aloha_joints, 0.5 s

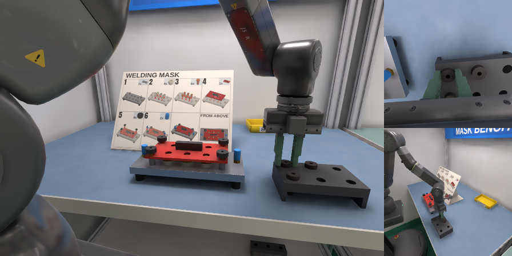R joints 29 44 88 0 48 -35, 463 -301 58, 0 0 -100, 11 -99 0, 25. Torso joints 477. Base. Camera -9 -212 265, 92 28 -28, 28 -96 -2
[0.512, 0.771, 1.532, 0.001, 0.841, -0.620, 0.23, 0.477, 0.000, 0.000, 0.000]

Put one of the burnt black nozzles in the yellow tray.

[0.510, 0.696, 1.506, 0.000, 0.940, -0.622, 0.00, 0.477, 0.000, 0.000, 0.000]
